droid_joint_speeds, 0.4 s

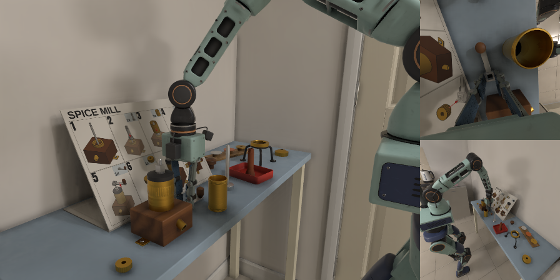R joints 8 53 24 101 -35 34 -55, 521 86 23, 0 0 -100, -100 -3 0, 23. Torso joints 393. Base. Camera 72 635 357, 54 -81 -23, -83 -56 1

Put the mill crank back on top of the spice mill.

[0.07, -0.20, 0.12, 0.05, 0.10, 0.17, -0.07, 0.90, 0.000, 0.000, 0.000, 0.000]
